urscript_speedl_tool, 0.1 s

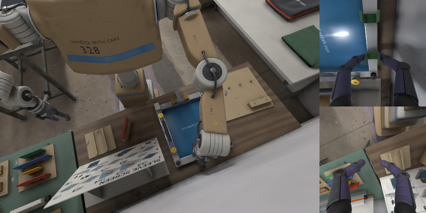R -516 675 252, 0 100 0, 100 0 -4, 37, tips 0 -27 146, 0 26 146. L 121 773 91, 0 100 0, 32 0 -95, 27, tips 0 21 146, 0 -22 146. Base. Camera 836, -6 91 41, 100 7 0

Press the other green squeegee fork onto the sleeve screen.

speedl(in_tool([0.000, 0.000, 0.000, 0.00, 0.00, 0.00]), a=5) # right
rq_move(181) # right
set_thumb([0.000, 0.000, 0.000]) # right
set_index([0.000, 0.000, 0.000]) # right
speedl(in_tool([0.000, 0.000, 0.000, 0.00, 0.00, 0.00]), a=5) # left
rq_move(230) # left
set_thumb([0.000, 0.000, 0.000]) # left
set_index([0.000, 0.000, 0.000]) # left
set_base([0.000, 0.000, 0.00])
